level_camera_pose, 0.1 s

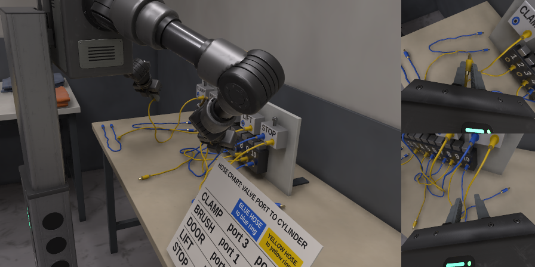R 98 494 1096, 35 71 61, 87 0 -50, 30. L -187 482 1614, 25 73 63, 93 0 -37, 14. Base. Camera 687, 1 37 93, 100 -3 0
R524623524535571561587500450030 L453620654525573563593500463014 B500500500

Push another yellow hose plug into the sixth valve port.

L457622638533573560588500452000
